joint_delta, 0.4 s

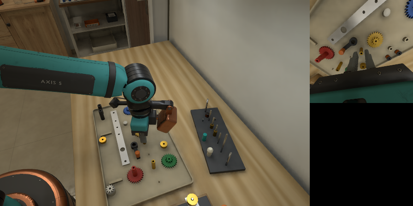R joints -4 5 106 0 69 20, 689 49 845, 0 0 -100, 26 96 0, 20. Camera 674 -363 1381, 10 72 -69, 98 -18 -4

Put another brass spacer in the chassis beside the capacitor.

R499502509500488501500
